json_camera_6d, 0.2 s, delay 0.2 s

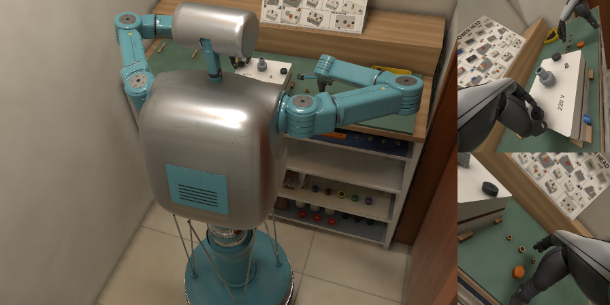R 354 -224 1630, 10 66 75, 32 -73 60, 96, tips 15 -12 123, 21 102 125, 4 106 125. L 50 -347 1712, 10 66 75, -86 44 -27, 22, tips 15 -21 125, 15 -73 125, 6 -43 74. Base. Camera 1984, -10 -66 -74
{"right": {"position": [0.354, -0.224, 1.630], "rotation": [-0.941, -0.180, 0.286, 0.322, -0.733, 0.600], "gripper": 0.096, "thumb": [0.015, -0.012, 0.123], "index": [0.021, 0.102, 0.125], "middle": [0.004, 0.106, 0.125]}, "left": {"position": [0.050, -0.347, 1.712], "rotation": [0.506, 0.612, -0.608, -0.857, 0.437, -0.274], "gripper": 0.022, "thumb": [0.015, -0.021, 0.125], "index": [0.015, -0.073, 0.125], "middle": [0.006, -0.043, 0.074]}, "base": [0.000, 0.000, 0.000]}

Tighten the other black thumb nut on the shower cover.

{"right": {"position": [0.354, -0.224, 1.630], "rotation": [-0.941, -0.180, 0.286, 0.322, -0.733, 0.600], "gripper": 0.096, "thumb": [0.016, -0.012, 0.123], "index": [0.021, 0.106, 0.124], "middle": [0.004, 0.106, 0.125]}, "left": {"position": [0.051, -0.349, 1.713], "rotation": [0.959, 0.134, -0.251, -0.265, 0.743, -0.615], "gripper": 0.022, "thumb": [0.015, -0.021, 0.125], "index": [0.015, -0.073, 0.125], "middle": [0.006, -0.044, 0.074]}, "base": [0.000, 0.000, 0.000]}
